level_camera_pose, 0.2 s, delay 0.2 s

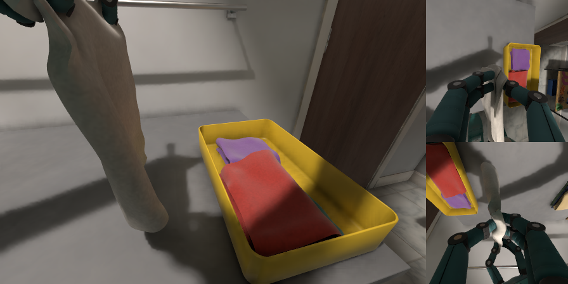R -109 -28 144, -12 85 51, -97 0 -23, 2, tips 0 -9 144, 12 10 146, -12 10 146. L -145 -26 280, 23 92 33, 94 -30 18, 4, tips 0 10 143, 12 -11 145, -12 -10 145. Base. Head -14 30. Camera 1059, 0 50 87, 100 0 0
R473493286488585551403500477002t500500500i500500500m500500500 L464494320523592533594470518004t500500500i500500500m500500500 B500500500 E500500

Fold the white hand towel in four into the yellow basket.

R472493286488585551403500477000t500508497i500492497m500492497 L464494320523592533594470518000t500491496i500508497m500507498 B483449500
